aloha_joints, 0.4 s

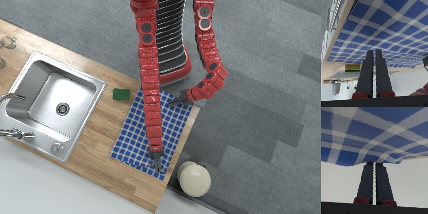R joints 16 31 0 -2 1 -10 -1, 927 -398 16, 82 -22 -53, 27 96 0, 4. L joints -21 24 5 15 55 -38 -54, 616 -212 38, -9 -71 -70, 99 -13 0, 4. Torso joints 560. Camera 803 -337 1138, -17 6 -98, 35 94 0
[-0.375, 0.414, 0.090, 0.261, 0.961, -0.657, -0.950, 0.05, 0.274, 0.546, 0.002, -0.030, 0.020, -0.168, -0.019, 0.05, 0.560]

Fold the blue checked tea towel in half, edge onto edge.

[-0.408, 0.382, 0.068, 0.294, 0.938, -0.648, -0.880, 0.09, 0.274, 0.542, 0.002, -0.024, 0.018, -0.172, -0.017, 0.09, 0.560]
